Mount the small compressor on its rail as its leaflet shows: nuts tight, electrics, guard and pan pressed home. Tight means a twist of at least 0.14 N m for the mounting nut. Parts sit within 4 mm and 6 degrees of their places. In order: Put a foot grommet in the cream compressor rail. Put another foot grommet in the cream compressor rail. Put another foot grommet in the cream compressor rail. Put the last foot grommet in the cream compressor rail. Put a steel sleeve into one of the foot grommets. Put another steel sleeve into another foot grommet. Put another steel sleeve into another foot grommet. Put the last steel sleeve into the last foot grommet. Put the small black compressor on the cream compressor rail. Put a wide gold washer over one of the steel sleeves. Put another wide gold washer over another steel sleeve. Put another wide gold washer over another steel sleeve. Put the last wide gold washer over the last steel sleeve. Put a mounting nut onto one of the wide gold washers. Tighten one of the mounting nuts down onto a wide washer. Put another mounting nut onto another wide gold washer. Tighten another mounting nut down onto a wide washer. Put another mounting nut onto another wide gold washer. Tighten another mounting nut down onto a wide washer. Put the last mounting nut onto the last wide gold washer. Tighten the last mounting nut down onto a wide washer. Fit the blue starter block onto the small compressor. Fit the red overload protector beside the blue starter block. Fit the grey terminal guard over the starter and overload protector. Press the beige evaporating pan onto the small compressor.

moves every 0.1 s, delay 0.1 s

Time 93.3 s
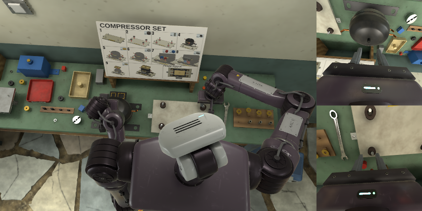C571 R561813358500600500400500505037e622717321 L446779350502591540400500506044e471760251

R536499486
R536500486
R536500487500500500497
R536499487e521488478
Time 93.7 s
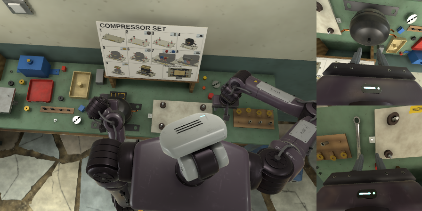C571 R577812352500600500400500505035e633713310 L447779350502591540400500506044e471760251

R535499487e519487479
R535500488 Le499499500
R536500487499500500497
R536500486
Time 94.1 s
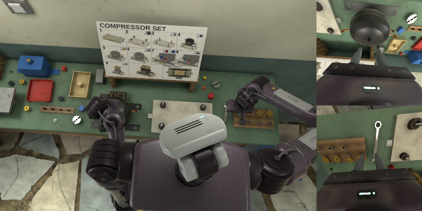C571 R592812348500600500400500505031e640709302 L447779350502591541400500506044e471760251

R535501487500500500497
R532504488
R526508490
R514512494
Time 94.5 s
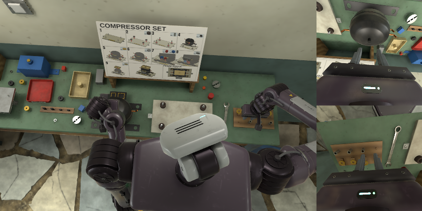C571 R607814342499600500400499505025e645705292 L447779350502591541400500506044e472759251

R505513498
R500508499
R499502499501500500503
R499499499
